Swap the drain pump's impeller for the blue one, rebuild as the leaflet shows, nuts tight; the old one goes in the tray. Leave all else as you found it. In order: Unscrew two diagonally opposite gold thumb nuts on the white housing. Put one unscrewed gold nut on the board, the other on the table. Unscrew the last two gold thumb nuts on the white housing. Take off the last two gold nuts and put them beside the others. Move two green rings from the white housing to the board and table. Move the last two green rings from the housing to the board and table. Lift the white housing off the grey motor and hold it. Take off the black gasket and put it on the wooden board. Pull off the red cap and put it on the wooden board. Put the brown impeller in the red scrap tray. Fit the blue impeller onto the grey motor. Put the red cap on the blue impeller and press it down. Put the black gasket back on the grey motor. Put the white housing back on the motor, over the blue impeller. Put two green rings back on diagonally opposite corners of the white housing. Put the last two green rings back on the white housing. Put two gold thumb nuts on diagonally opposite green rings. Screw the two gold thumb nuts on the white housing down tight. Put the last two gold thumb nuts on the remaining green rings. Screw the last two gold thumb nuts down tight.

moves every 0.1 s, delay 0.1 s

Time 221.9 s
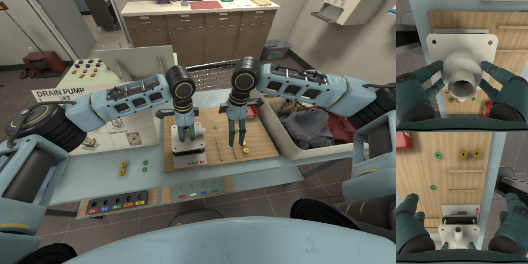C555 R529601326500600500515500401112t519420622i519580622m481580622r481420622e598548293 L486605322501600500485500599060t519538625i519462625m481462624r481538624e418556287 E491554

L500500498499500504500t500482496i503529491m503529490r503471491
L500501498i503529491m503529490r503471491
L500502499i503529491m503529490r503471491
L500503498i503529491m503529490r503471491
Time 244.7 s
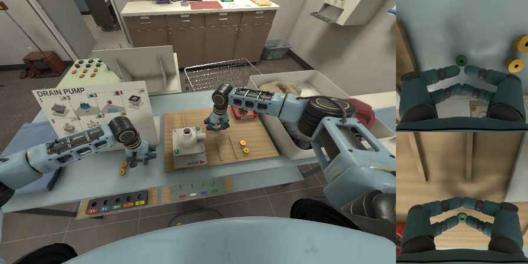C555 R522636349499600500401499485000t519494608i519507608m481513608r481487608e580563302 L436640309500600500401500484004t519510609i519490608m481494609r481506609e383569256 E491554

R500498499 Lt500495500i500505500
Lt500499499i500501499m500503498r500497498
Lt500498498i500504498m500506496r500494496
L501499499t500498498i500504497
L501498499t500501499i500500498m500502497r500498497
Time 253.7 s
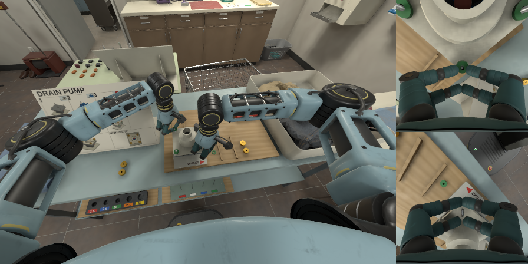C555 R506615308499600500441499419000t519495609i519506609m481509607r481491607e581555303 L468618335500600500441501419009t519513608i519488608m481493608r481506608e411564283 E491554

L500507499
L500503499
hold
hold
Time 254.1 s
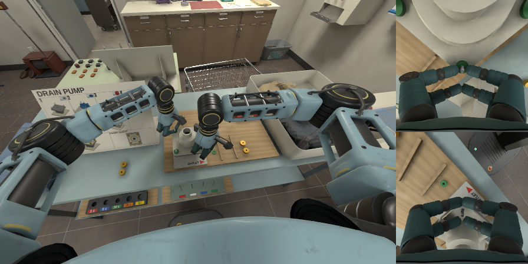C555 R506615308499600500441499419000t519495609i519506609m481509607r481491607e581555303 L468621335500600500441500419009t519513608i519488608m481493608r481506608e412566282 E491554

R500493499t500502499i500497498m500501501r500499501
R500486500500499500500t500496499i500503499m500504501r500496501
R504481501500492498500t500489500i500510500m500508502r500492502
R510483504500483495500t500488500i500512500m500508502r500491502
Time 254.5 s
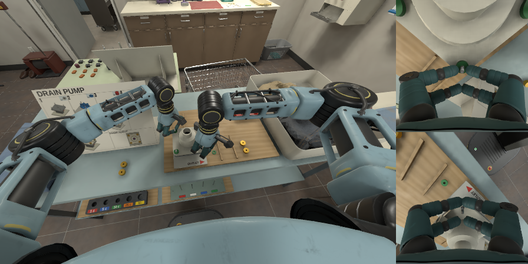C555 R506613308499600500442499419000t519493609i519508609m481511607r481489607e582554303 L468621335500600500441500419009t519513608i519488608m481493608r481506608e412566282 E491554

R521497510500470492500
R530513515499461490500i500505500
R534532518498457489500
R532543518497459489500m500501500e505509497
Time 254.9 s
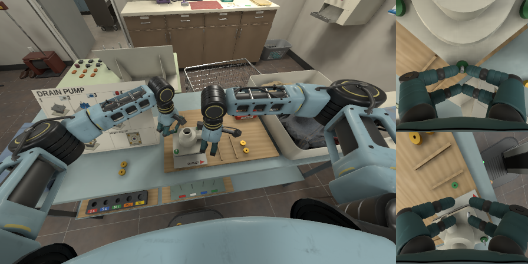C555 R513613312508600500474503403020t519482609i519518609m481518609r481482609e583552303 L468621335500600500441501419009t519513608i519488608m481493608r481506608e412566283 E491554

R524548514497467491500e500511499
R516545509498477494500
R508536504499487496500
R504526501500493498500
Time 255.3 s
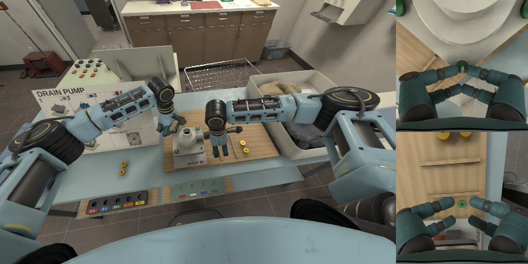C555 R521629317518598501511499401021t519482609i519519609m481518609r481481609e584556302 L468621335500600500441501419009t519513608i519488608m481493608r481506608e412566282 E491554

R501515499
hold
hold
hold
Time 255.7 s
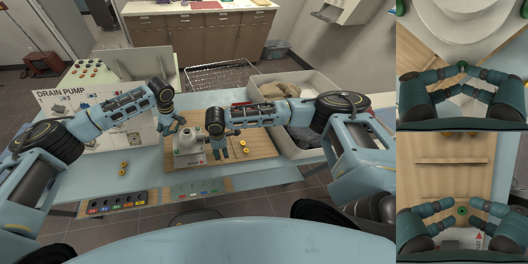C555 R522634317519598502515499401021t519482609i519519609m481518609r481481609e583558302 L468621335500600500441501419009t519513608i519488608m481493608r481506608e412566282 E491554

hold
R500506499
R501513499
R501517499
R500516499501500500500
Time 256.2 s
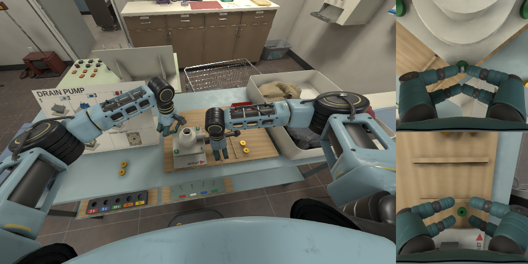C555 R522636317519598502515499401021t519482609i519519609m481518609r481481609e583559302 L468621335500600500441501419009t519513608i519488608m481493608r481506608e412566282 E491554

R500512499
R500508499
R500504499
hold
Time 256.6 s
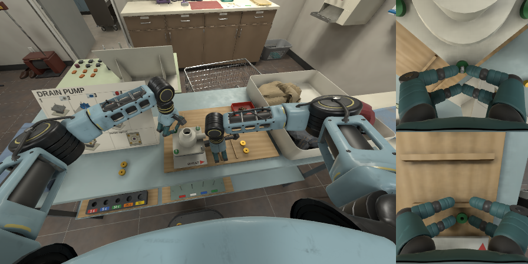C555 R522641317519598503515500401021t519482609i519519609m481518609r481481609e583562302 L468621335500600500441501419009t519513608i519488608m481493608r481506608e412566282 E491554

hold
Rt500505500i500495500m500495500r500505500 L500500499
R499501499
Rt500505500i500495500
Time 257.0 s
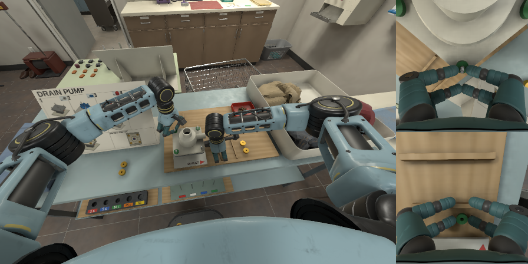C555 R522641317519598503515500401016t519484609i519517609m481516609r481483609e583562302 L468621335500600500441501419009t519513608i519488608m481493608r481506608e412566282 E491554

Rt500505500i500495500m500500501
Rt500505500i500495500r500499500
Rt500505500i500495500m500501500
Rt500505500i500495500
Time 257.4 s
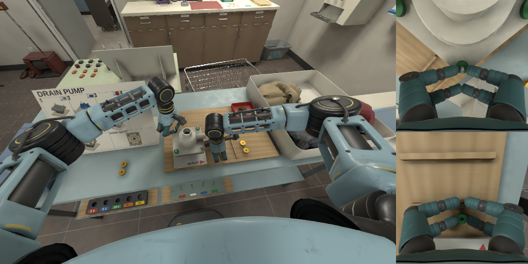C555 R522641317518598503515500401004t519490609i519511609m481515609r481485609e582562302 L468621335500600500441501419009t519513608i519488608m481493608r481506608e412566283 E491554

R500500499t500505500i500495500
Rt500502500i500497500
Rt500500498i500499498m500498499r500502499
Rt500501498i500497497m500496499r500504499
Rr500504498
Rt500502499i500497498m500496499r500504499
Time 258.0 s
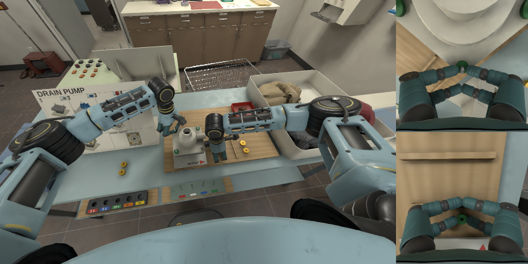C555 R522641317519598503515500401000t519494608i519507608m481514608r481485608e583562302 L468621335500600500441501419009t519513608i519488608m481493608r481506608e412566282 E491554

hold
R500498499r500503499
R500497499t500502499i500497498
R500494499
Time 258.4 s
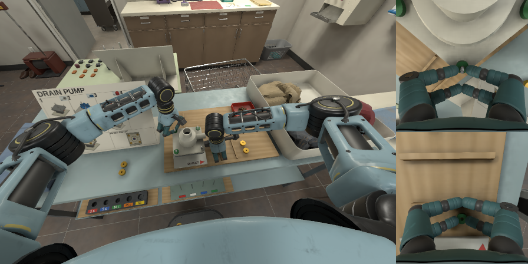C555 R522641317519598503515500401000t519494608i519507608m481513608r481487608e583562302 L468621335500600500441501419009t519513608i519488608m481493608r481506608e412566283 E491554

R500491499
R500489499t500502499
R500489499r500503499
R500489499
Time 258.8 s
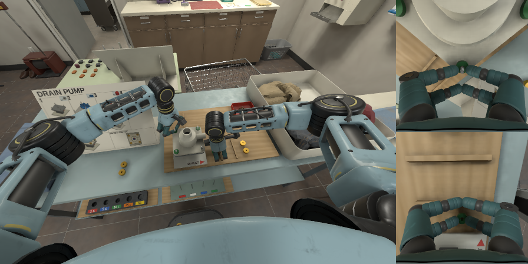C555 R522638317519598503515500401000t519494608i519507608m481513608r481487608e583561302 L468621335500600500441501419009t519513608i519488608m481493608r481506608e412566282 E491554

R500489499
Rm500497498
hold
hold
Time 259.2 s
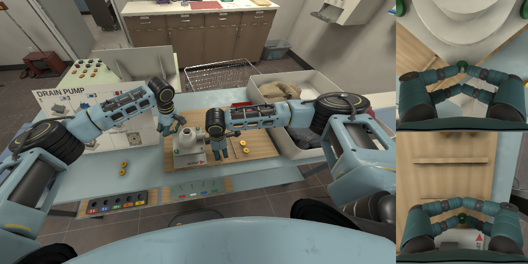C555 R522635317519598503515500401000t519495608i519507608m481513608r481487608e584559301 L468621335500600500441501419009t519513608i519488608m481493608r481506608e412566282 E491554

hold
R500491499500502500500
R500482499500504500500
R498472498500508501500
R494466496500512501500
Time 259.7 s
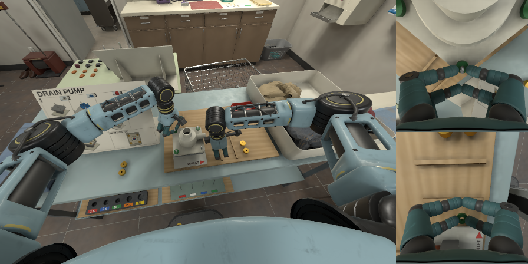C555 R522632317519598502513500401000t519495608i519507608m481513608r481487608e584558301 L468621335500600500441500419009t519513608i519488608m481493608r481506608e412566282 E491554

R490464494500517501500e495485504
R487465492499520501500
R485470491499522501500
R484474490499522500500
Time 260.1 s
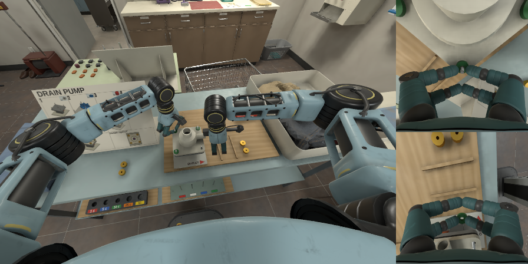C555 R520621315517599499495500400000t519495608i519507608m481513608r481487608e584554302 L468621335500600500441500419009t519513608i519488608m481493608r481506608e412566283 E491554

R484479490500523500500
R483482489500523500500
R483485489499523500500
R484488489499522500500
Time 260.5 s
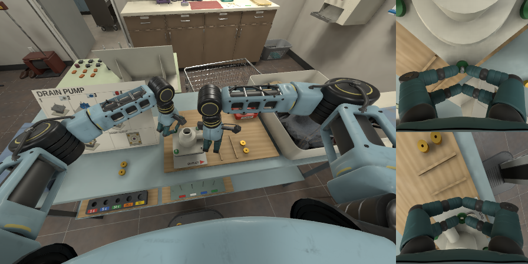C555 R514612312516599495469500405000t519495608i519507608m481513608r481487608e580551304 L468621335500600500441500419009t519513608i519488608m481493608r481506608e412566283 E491554

R484491490499522500500
R485494490499522500500
R487498492499521499500
R490502493499518499500
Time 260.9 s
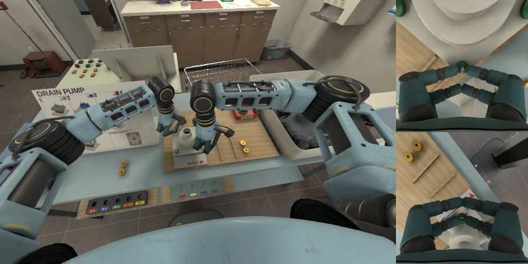C555 R509609309514598490444499417000t519495608i519507608m481513608r481487608e576551305 L468621335500600500441500419009t519513608i519488608m481493608r481506608e412566282 E491554

R493506495500514499500
R496510496500509500500
R499512497 Li500503499m500503499
R500511498500502500500
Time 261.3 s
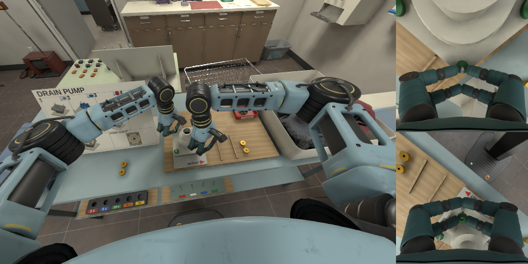C555 R506611307513598487430500429000t519495608i519506608m481513608r481487608e574553306 L468621335500600500441501419009t519513608i519488608m481494608r481505607e412566282 E491554

R501507499
R500503499
hold
Ri500497499
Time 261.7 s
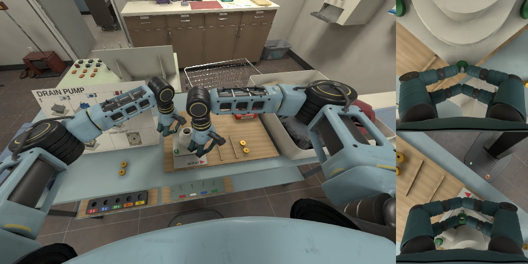C555 R506614307513598486429500430000t519495608i519506608m481513608r481487608e574554306 L468621335500600500441501419009t519513608i519488608m481495608r481505607e412566282 E491554

Rt500502499
hold
R500500499
hold
R500501499
R500502499e501499500
R500504499e501499500
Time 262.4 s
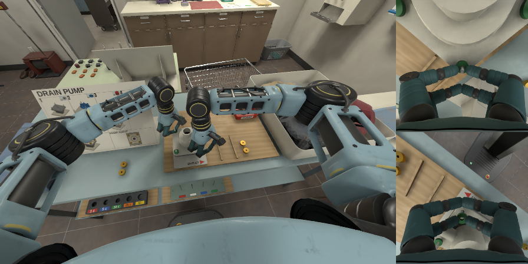C555 R506614307513598486429500430000t519495608i519505608m481512608r481487608e574554306 L468621335500600500441501419009t519513608i519488608m481495608r481505607e412566282 E491554

R500505499e501500500
Re500501500
R500502499r500503498
Rt500502499
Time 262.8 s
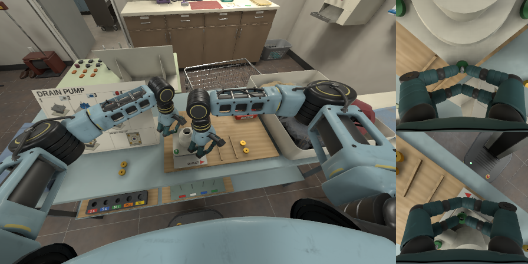C555 R506616307513598486429499430000t519495608i519505608m481512608r481487608e574554306 L468621335500600500441501419009t519513608i519488608m481495608r481505607e412566282 E491554

hold
Rm500497499
R500501499i500497498
R500505498
R500509498m500496498r500503498
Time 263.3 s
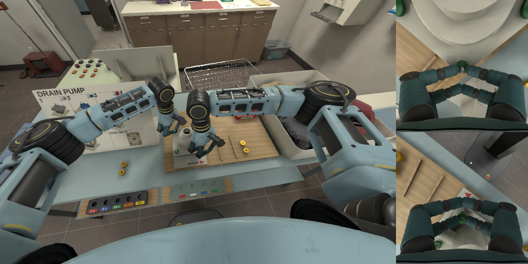C555 R506616307513598486429500430000t519496608i519505608m481512608r481487608e573555306 L468621335500600500441501419008t519513608i519488608m481495608r481505607e412566282 E491554

R500510498
R500507499
R500504499
Rm500497498
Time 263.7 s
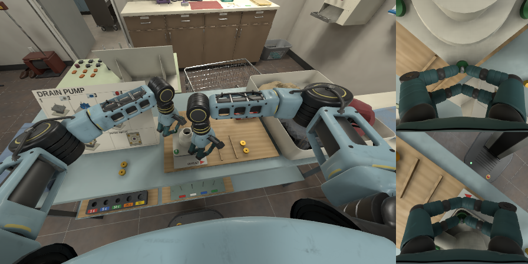C555 R506619306513598486429500430000t519496609i519505608m481512608r481487608e573556306 L468621335500600500441501419008t519513608i519488608m481495608r481505607e412566282 E491554

hold
Ri500497498r500504498
hold
hold
Rt500503498
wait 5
Lr500497499
Rt500500499i500499498m500498499r500502499 Lt500499500i500501499m500501499r500499500
Rt500493500i500505500m500502500r500498500 Lt500501500i500499500m500499500r500501500
Rt500488500i500511500m500506500r500495500 Lt500503500i500497500m500497500r500503500
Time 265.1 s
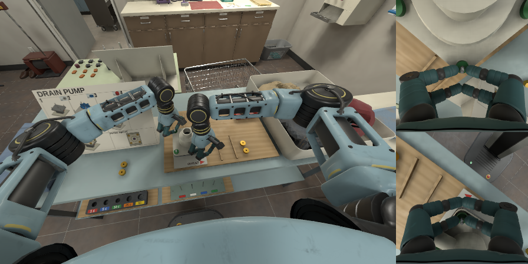C555 R506619306513598486429500430000t519495609i519507609m481512608r481487608e573556306 L468621335500600500441501419009t519513608i519488608m481494609r481506608e412566282 E491554

Rt500489500i500511500m500507500r500494500 Lt500505500i500495500m500495500r500505500
Rt500493500i500508500m500505501r500495501 Lt500507500i500493500m500489500r500511500
Lt500503501i500496501r500510501
hold
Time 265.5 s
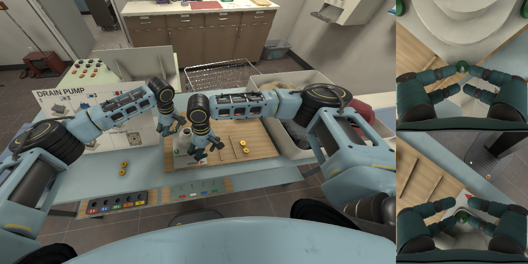C555 R506619306513598486429499430018t519483609i519517609m481518609r481482609e573556306 L468621335500600500441501419018t519518608i519483608m481488609r481511608e412566282 E491554

hold
hold
R500499499 L500499499
R500492499 L500492499
R500483499 L501482499
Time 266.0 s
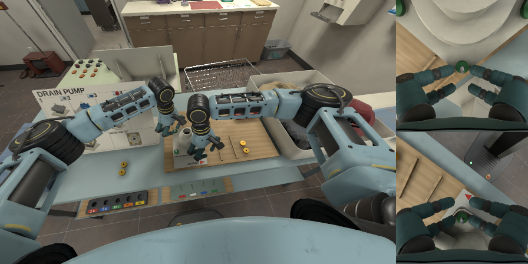C555 R506619306513598486429500430020t519482609i519518609m481518609r481481609e573556306 L468621335500600500441501419021t519519609i519481609m481482609r481518609e412566282 E491554

R500476499 L501475499
R501474499 L501473499
R501481499 L500480499
R500489499
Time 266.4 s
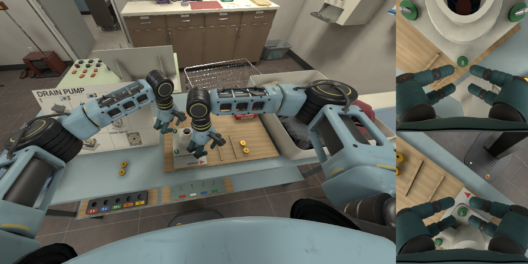C555 R506613306513598486429500430020t519482609i519518609m481518609r481481609e574554306 L468614335500600501441501419021t519518609i519481609m481482609r481518609e412563283 E491554

hold
hold
hold
Rt500499501i500501501m500501501r500499501 L500499499
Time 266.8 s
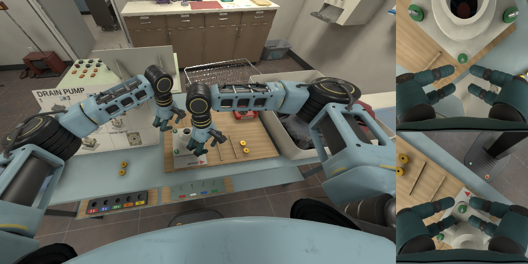C555 R506610306513598486429500430020t519482609i519518609m481518609r481481609e574553306 L468612335500600500441501419021t519518609i519481609m481482609r481518609e412562283 E491554

Rt500491511i500509511m500509511r500491511
Rt500476520i500526521m500525520r500475520
Rt500461520i500535521m500535521r500465521
Rt500463511i500538512m500538512r500463512
Ri500524504m500524504r500476504
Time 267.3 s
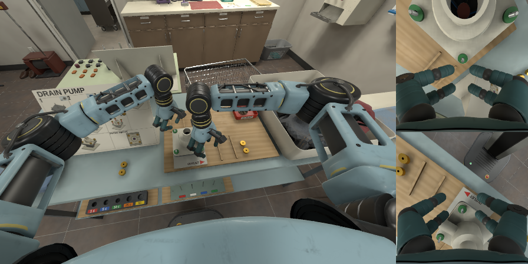C555 R506610306513598486429500430065t519458629i519539628m481539628r481461628e574553306 L468611335500600500441501419021t519518609i519481609m481482609r481518609e412562283 E491554

Rt500490499i500515499m500515499r500485499
Ri500506499
hold
Lt500501501i500499501m500499501r500502501
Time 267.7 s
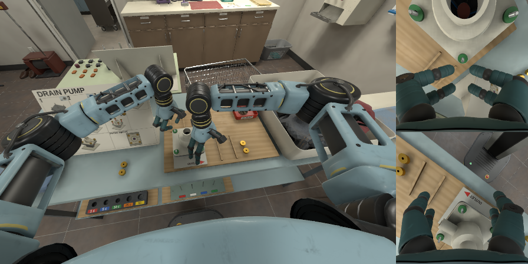C555 R506610306513598486429500430112t519434631i519565631m481565631r481435631e574553306 L468611335500600500441501419021t519518609i519481609m481482609r481518609e412562283 E491554

Lt500509511i500492511m500491511r500509511
Lt500524520i500475521m500474521r500526521
Lt500539519i500465520m500465520r500535520
Lt500537510i500462512m500462512r500538512
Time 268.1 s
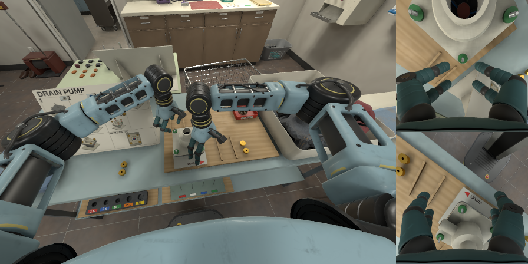C555 R506610306513598486429500430112t519434631i519566631m481566631r481434631e574553306 L468611335500600500441501419051t519535625i519467624m481467624r481533624e412562283 E491554

Li500475503m500476503r500524504
Li500485500m500485500r500515500
Lt500503500i500494499
hold
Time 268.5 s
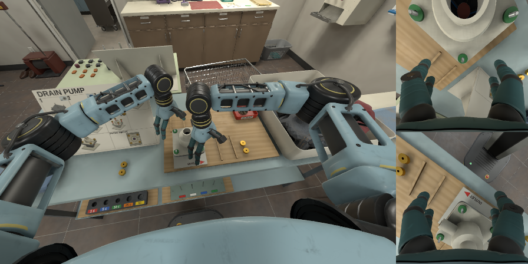C555 R506610306513598486429500430112t519434631i519566631m481566631r481434631e574553306 L468611335500600500441501419111t519565631i519436632m481436631r481564631e412562283 E491554

R502498500501501501500t500509500i500490500m500490500r500510500 L498498497500502500500t500490500i500510500m500510500r500490500
R507494503502504501500t500512500i500488500m500488500r500513500 L491493491500506500500t500488500i500512500m500512500r500488500
R515491507503508501500t500511500i500488500m500488500r500512500 L481488482500511500500t500489500i500511500r500489500
R526492513504512501500t500511500i500489500m500489500r500511500 L468487470500516500500t500489499i500510499m500510499r500490499
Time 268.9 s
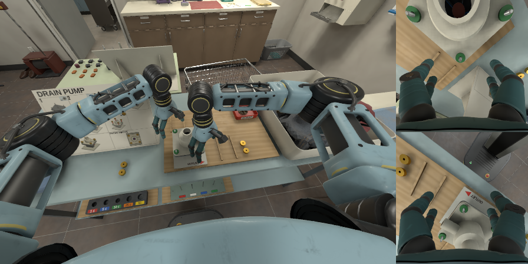C555 R507609307512598487427500432096t519444632i519557631m481557631r481444631e575552305 L466610333500600501438501422096t519556631i519444632m481443632r481556632e410562283 E491554

R535495518504514501500t500511500i500489500m500489500r500512500e535494486 L458490460500519500500t500489500i500510500m500510500r500489500e453495471
R543501523505516501500t500511500i500489500m500489500r500512500e539495482 L450494453499521500500t500489500i500511500m500511500r500489500
R549505527505517501500t500511500i500489500m500489500r500511500 L445499449499521501500t500488500i500511500m500511500r500488500
R552510528506518502500t500511500i500489500m500489500r500512500 L443505447498521501500t500488500i500511500m500511500r500489500
